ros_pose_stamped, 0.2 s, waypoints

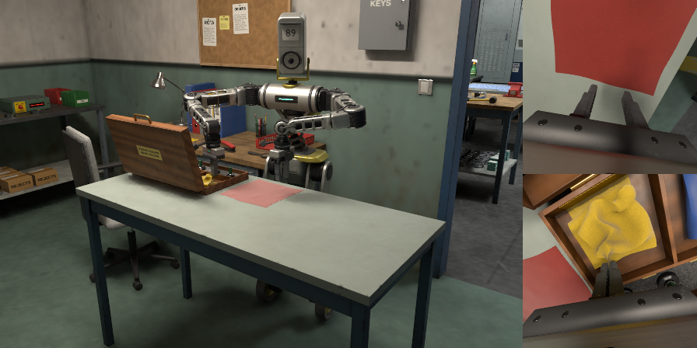R 427 -204 62, 1 0 -100, -36 -93 0, 2. L 423 136 94, 0 0 -100, -99 16 0, 44. Base. Camera 2037 950 680, -83 -47 -30, -49 87 -1
right_pose: {position: {x: 0.4270, y: -0.2036, z: 0.0620}, orientation: {x: -0.983, y: 0.184, z: -0.003, w: 0.001}}
right_gripper: {position: 0.0020}
left_pose: {position: {x: 0.4225, y: 0.1360, z: 0.0939}, orientation: {x: -0.648, y: 0.762, z: -0.002, w: 0.001}}
left_gripper: {position: 0.0440}
base: {forward: 0.0000, left: 0.0000, turn_left: 0.000}

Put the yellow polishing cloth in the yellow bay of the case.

right_pose: {position: {x: 0.4372, y: -0.2149, z: 0.0709}, orientation: {x: -0.986, y: 0.169, z: -0.012, w: -0.001}}
right_gripper: {position: 0.0000}
left_pose: {position: {x: 0.4227, y: 0.1361, z: 0.0937}, orientation: {x: -0.648, y: 0.762, z: -0.002, w: 0.001}}
left_gripper: {position: 0.0540}
